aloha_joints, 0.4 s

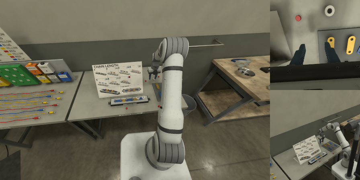R joints 8 43 87 0 50 -11, 659 -86 959, -1 1 -100, 4 -100 -1, 46. Torso joints 552. Base. Camera 1 143 1580, 64 -5 -77, -8 -100 0
[0.144, 0.743, 1.526, 0.007, 0.879, -0.189, 0.42, 0.552, 0.000, 0.000, 0.000]

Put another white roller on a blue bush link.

[0.189, 0.948, 1.203, 0.004, 0.989, -0.232, 0.42, 0.552, 0.000, 0.000, 0.000]
